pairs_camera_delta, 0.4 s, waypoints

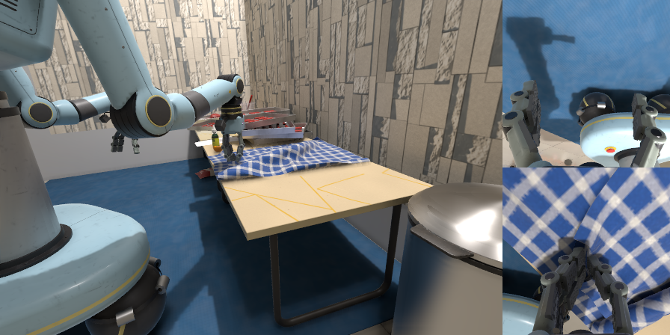R -54 -24 823, 5 94 34, 97 4 -25, 3. L -512 -60 1036, -4 99 12, 87 9 -48, 104. Camera 582, -7 -94 -32

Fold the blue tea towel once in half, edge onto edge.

R: position x=-2 y=-21 z=-7 rotation rx=-0.1 ry=-0.1 rz=+0.0 grip=-1 | L: position x=+0 y=+1 z=+0 rotation rx=+0.0 ry=-0.1 rz=+0.1
